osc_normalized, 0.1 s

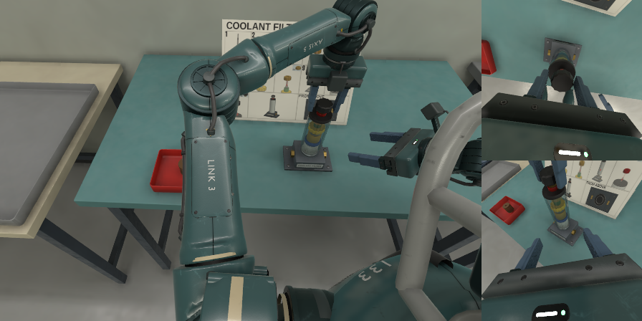R 437 -52 1022, 58 59 -56, 72 -69 1, 80. L 526 41 1060, 0 0 -100, -2 -100 0, 50. Base. Camera 34 207 1483, 60 4 -80, 6 -100 0

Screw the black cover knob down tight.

[0.000, 0.000, 0.000, 0.000, 0.000, 0.000, -0.45, 0.002, 0.001, -0.002, 0.001, 0.001, 0.339, 0.09, 0.000, 0.000, 0.000]
